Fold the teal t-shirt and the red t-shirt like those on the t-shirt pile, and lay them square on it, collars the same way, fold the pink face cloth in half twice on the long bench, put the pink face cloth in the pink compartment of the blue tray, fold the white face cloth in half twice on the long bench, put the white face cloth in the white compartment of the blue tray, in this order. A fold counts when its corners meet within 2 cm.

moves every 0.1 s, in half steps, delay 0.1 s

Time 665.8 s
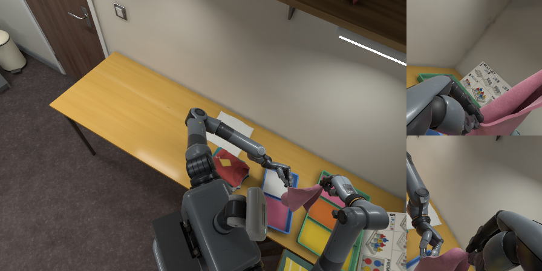C559 R648713320501597524500476597000t515546621i524557625m506551623r487549621e631743233 L636764338532521408405500468000t513453622i524450625m506447626r487452621e517729403

hold
hold
hold
hold
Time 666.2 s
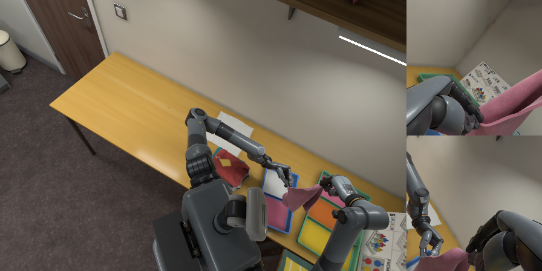C559 R648713320501597524500476597000t515546621i524557625m506551623r487549621e631743233 L636764338532521408405500468000t513453622i524450625m506447626r487452621e517729403

hold
hold
hold
hold
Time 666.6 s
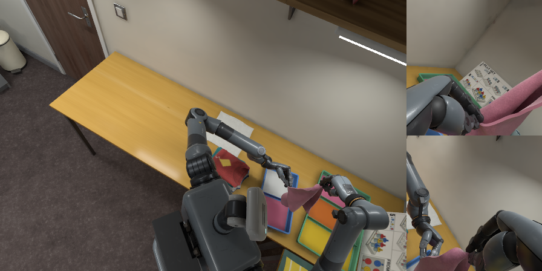C559 R648713320501597524500476597000t515546621i524557625m506551623r487549621e631743233 L636764338532521408405500468000t513453622i524450625m506447626r487452621e517729403

hold
hold
hold
hold
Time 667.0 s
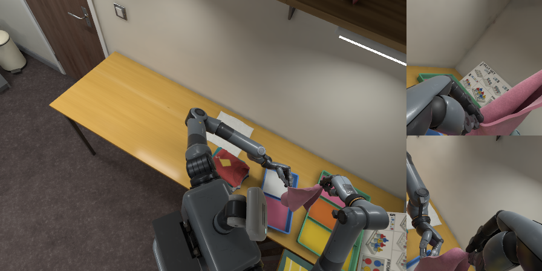C559 R648713320501597524500476597000t515546621i524557625m506551623r487549621e631743233 L636764338532521408405500468000t513453622i524450625m506447626r487452621e517729403

hold
hold
hold
R501500497499504503500 L501496504502502499500
